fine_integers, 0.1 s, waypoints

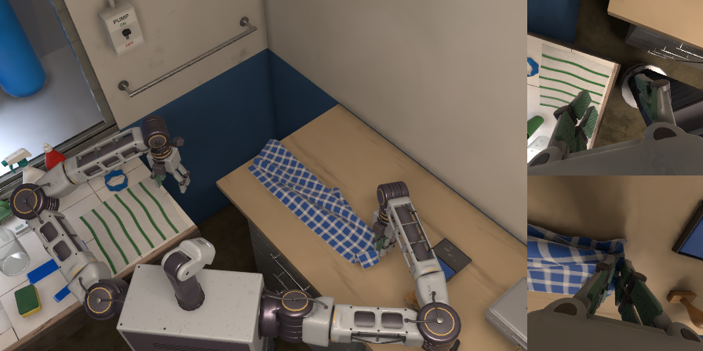R 385 -503 42, -18 3 -98, -70 -71 11, 11. L 453 170 236, 0 0 -100, -19 -98 0, 74. Camera -521 -360 1552, 61 15 -78, 13 -99 -8
38455,-50289,4224,28458,-11863,-2801,1136,45323,17038,23623,31277,-2937,12,7373

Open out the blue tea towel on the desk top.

38847,-50488,3685,28762,-11878,-1336,622,45205,17149,23657,31292,-2706,29,7374
